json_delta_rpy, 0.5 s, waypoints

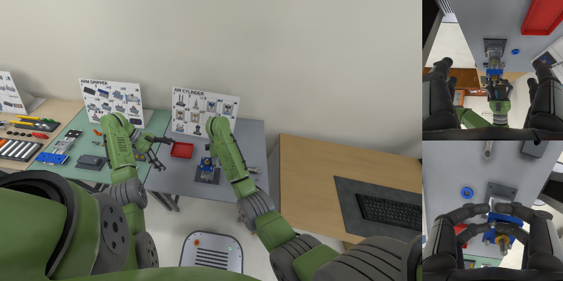R 487 41 149, 0 0 -100, -97 -26 0, 5, tips 18 -10 130, 18 11 130, -18 12 131, -18 -12 131. L 449 281 201, 0 -65 -76, 100 0 0, 126, tips 18 74 147, 18 -74 147, -18 -74 147, -18 74 147. Base. Camera 106 12 840, 58 8 -81, 14 -99 0

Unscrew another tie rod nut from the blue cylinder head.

{"right": {"position": {"x": -0.4, "y": -0.1, "z": -0.2}, "rotation": {"roll": 0.0, "pitch": 0.0, "yaw": 0.1}, "grip": 0.00, "thumb": {"thumb_x": 0.0, "thumb_y": 17.2, "thumb_z": -11.3}, "index": {"index_x": 0.0, "index_y": -26.3, "index_z": -18.1}, "middle": {"middle_x": 0.0, "middle_y": -23.7, "middle_z": -17.1}, "ring": {"ring_x": 0.0, "ring_y": 23.3, "ring_z": -17.1}}, "base": {"forward": 0.0, "left": 0.1, "turn_left": 0.0}}
